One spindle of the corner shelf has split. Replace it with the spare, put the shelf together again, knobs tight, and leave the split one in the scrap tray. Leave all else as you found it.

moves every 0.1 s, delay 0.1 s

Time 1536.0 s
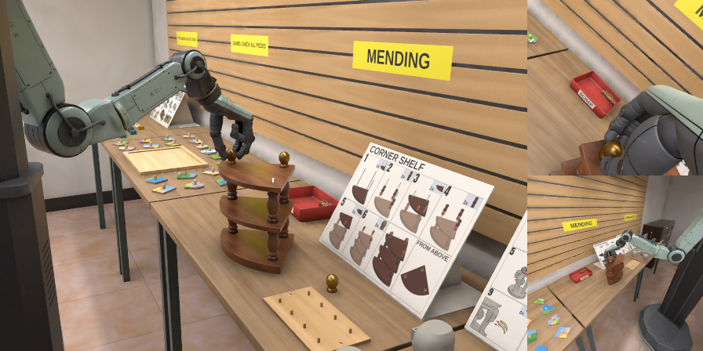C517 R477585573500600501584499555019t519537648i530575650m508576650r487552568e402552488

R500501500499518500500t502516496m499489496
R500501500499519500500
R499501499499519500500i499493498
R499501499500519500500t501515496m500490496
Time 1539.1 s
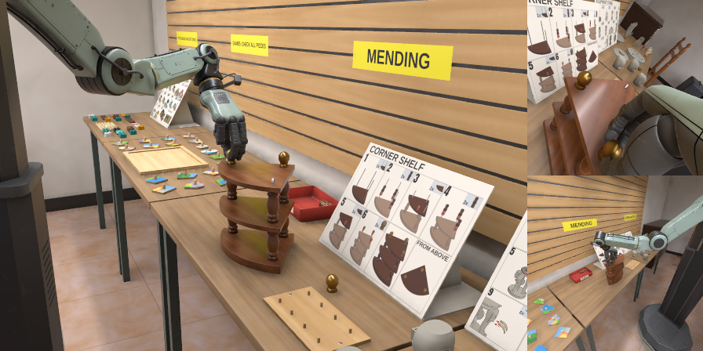C517 R477585573500600500549500413022t520535649i531576650m509577650r487552568e415528524

Rt499500500i500501500m500501500
R500500500t500498500i500502500m500503500
Rt500493500i500507500m500507500r500499503
Rt500489500i499512500m500509500r500497507
Rt500491500i499509500m500508500r500497508
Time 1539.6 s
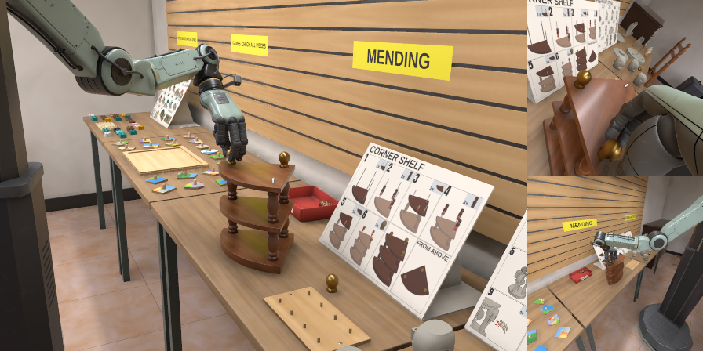C517 R477585573500600500549500413032t520531649i531582650m509582650r487551569e415528524

Ri500504500r500498507
Rr500499505
hold
R500500499r500500502
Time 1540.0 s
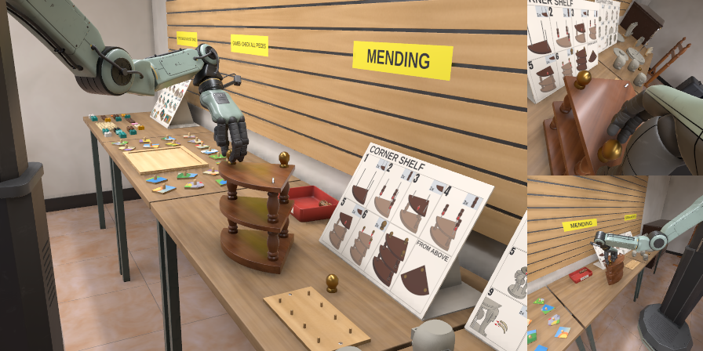C517 R477585574500600500549500413045t519524648i531588650m509588650r487548578e415528524

R501500498
R501500498500493500500
R501500499500484500500
R500501500500475500500
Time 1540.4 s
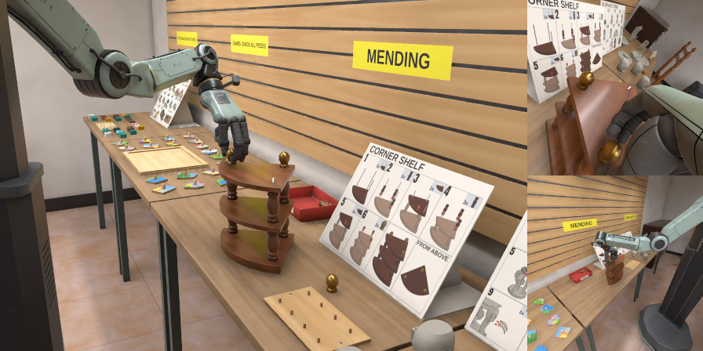C517 R478585573500600500556500417046t519524648i531588650m509588650r487548579e414529523

R499500500500467500500
R499500499500464499500
R499500500501463499500
R500500500501463500500
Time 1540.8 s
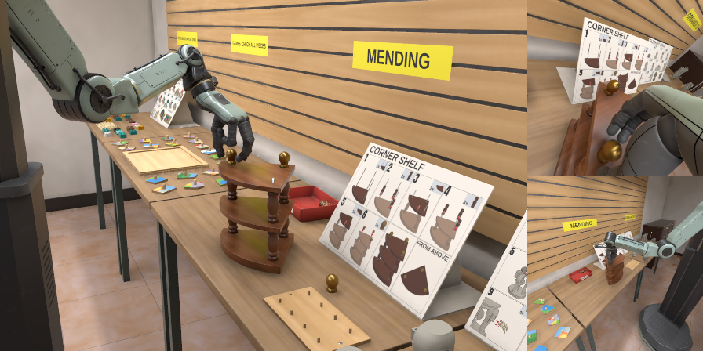C517 R478585573500600500589500454046t519524648i531588650m509588650r487548580e407540511

R501501500500463500500
R501501500500464500500
R500500500501464500500
R500500499501464500500
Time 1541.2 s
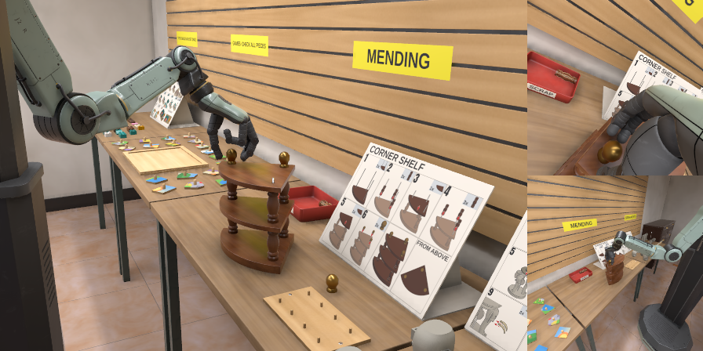C517 R478585573500600499600500509046t519524648i531588650m509588650r487548580e402548498

R500500499501466500500
R500500500501467500500
R500500500501467500500
R500500500501468501500
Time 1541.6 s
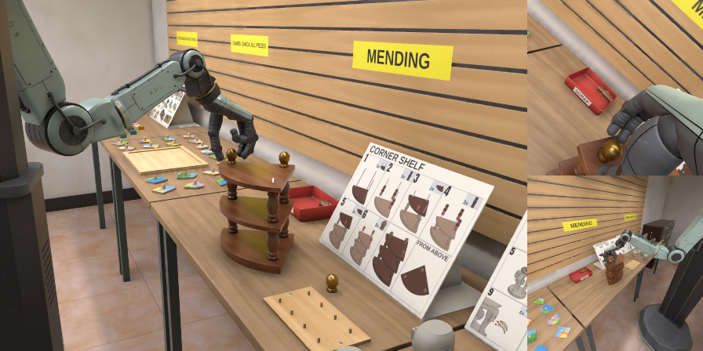C517 R477585573501600499581500559046t519524648i531588650m509588650r487548580e402551489

R500500500501468501500
R501500500501468501500
R501500500501468501500
R500500501501467501500
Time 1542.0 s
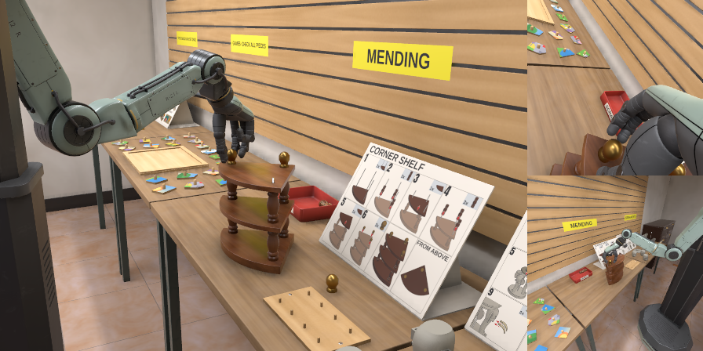C517 R477585573501600500543500590046t519524648i531588650m509588650r487548580e407551487

R500500501500465501500
R500499500500464501500
R501499499500463501500
R501500500500463502500
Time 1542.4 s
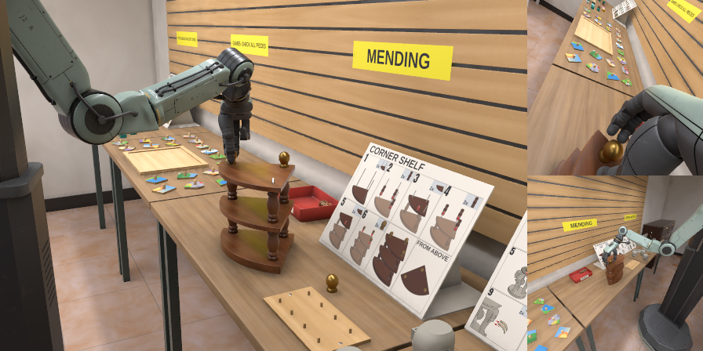C517 R477585573501600500490500599046t519524648i531588650m509588650r487548580e417546491

R500499500500463502500
R500499500500463501500
R500499500500464501500
R500499500499465501500
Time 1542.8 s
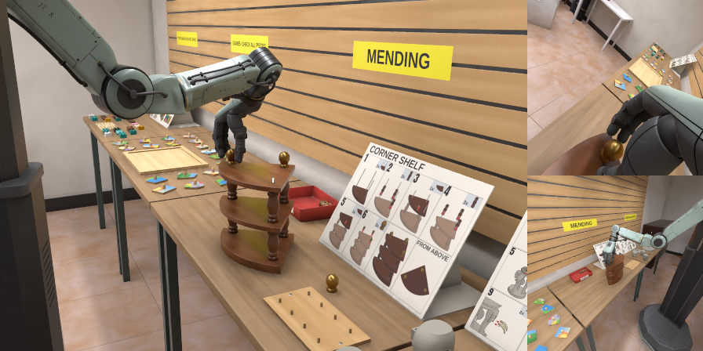C517 R478585573501600501437500578046t519524648i531588650m509588650r487548580e430535499

R500498500499467501500
R499498500499471500500
R500499500500474500500
R500499500500477500500
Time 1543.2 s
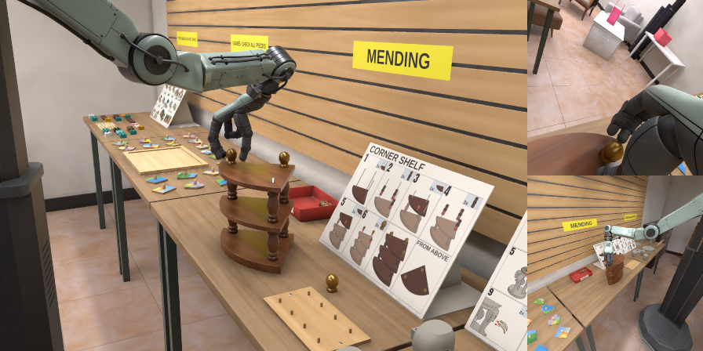C517 R478585573500600500408500540046t519524648i531588650m509588650r487548580e441520510

R500498500499482500500
R500499499499490500500
hold
R499500500
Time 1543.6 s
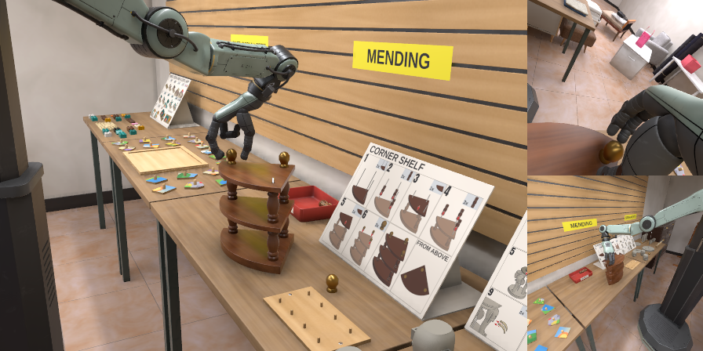C517 R478585573500600500402500518046t519524648i531588650m509588650r487548580e446508518

hold
Rt500502500i500498500m500497500
Rt500505500i500495500m500494500
R500500501t500509500i500492500m500491500
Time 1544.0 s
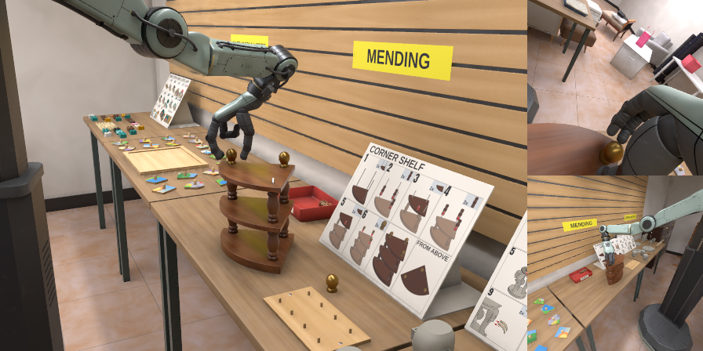C517 R478585573500600500402500518043t520525648i531587650m509587650r487548580e445508518

Rt500510500i500490500m500490500
Rt500510500i500495500m500494500
R500500500t500503500i500495500m500495500
Rt500499500i499500500m499498499
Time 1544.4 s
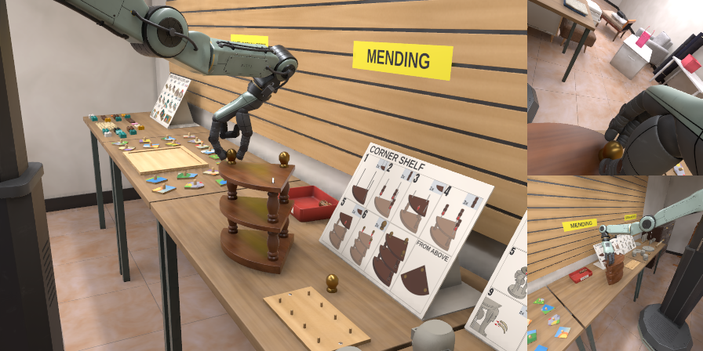C517 R478585573500600500402500518024t520535649i531578650m509577650r487548580e446508518

Rt502519494i498490497m499489495r500500498
Rt504536486i497483494m499482492r500500496
Rt503527490i499488496m499487494
Rt502525491m499488495r500500496
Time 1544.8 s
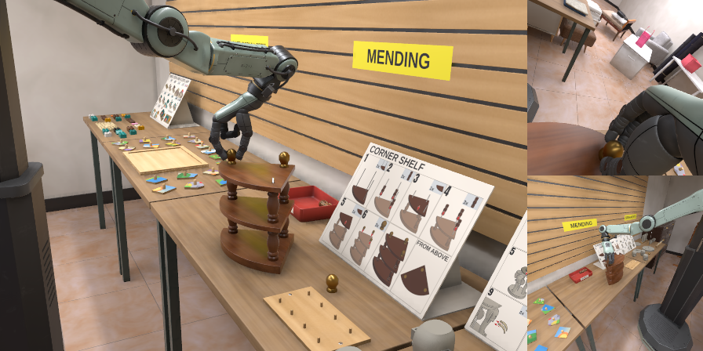C517 R478585573500600500402500518019t520537648i530574649m508575649r487548577e446508518

Rt502525491r500500497
Rt502523492i498490497r500500497
Rt502522493i498491497m500489496r500501497
Rt501520493i498492497m500490496r500501497
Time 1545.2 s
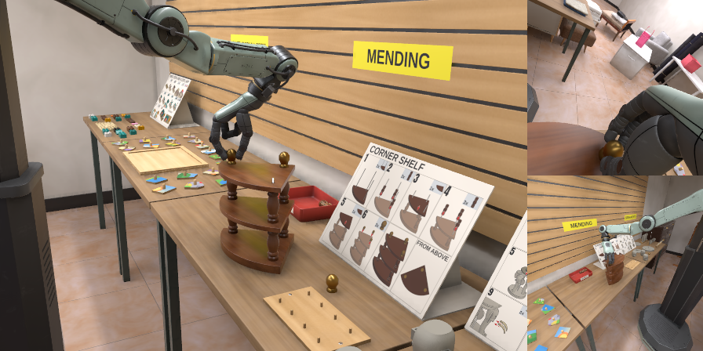C517 R478585573500600500402500518019t520537648i531574649m507575649r487549573e446507518

Rt501519494r500501497
Rt501517494m500491496r500501497
Ri499493498
Rr500501498
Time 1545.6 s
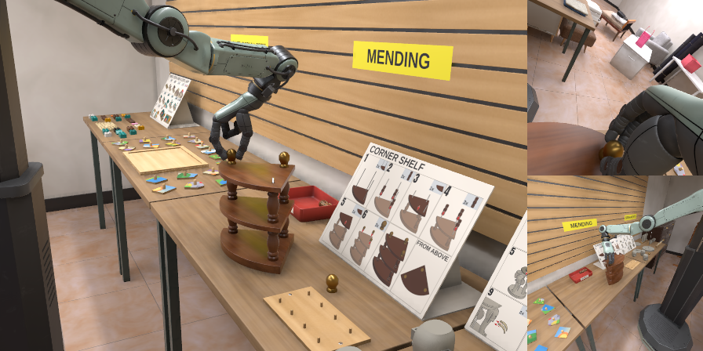C517 R478585573500600500402500518019t520536648i530574649m508575649r487550569e446507518

Rt501521493i499492497m500490496r500502499
Rt502524492i499490497m500489496
Rt502525491m500489495
Rt502527491i498488497m499486495
Rt502528490i498487496
R499498500
Rt502526491i498488496m500487495
R500499500t502525492i498489497m500488495
